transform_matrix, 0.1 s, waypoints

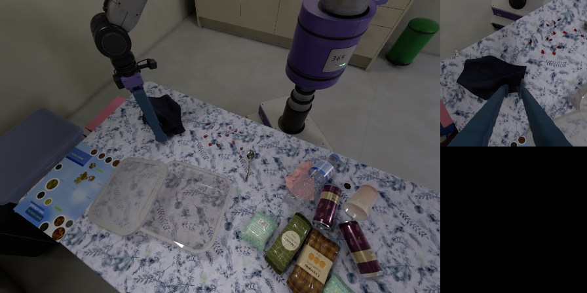R 209 -862 28, 0 -1 -100, 99 17 0, 39. Camera 794 -712 720, -52 10 -85, 27 96 -5
matrix: -0.166 0.986 -0.001 0.209 0.986 0.166 -0.008 -0.862 -0.008 -0.002 -1.000 0.028; gripper: 0.039

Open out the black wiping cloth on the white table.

matrix: -0.171 0.985 0.003 0.202 0.985 0.171 -0.008 -0.863 -0.008 0.002 -1.000 0.027; gripper: 0.024
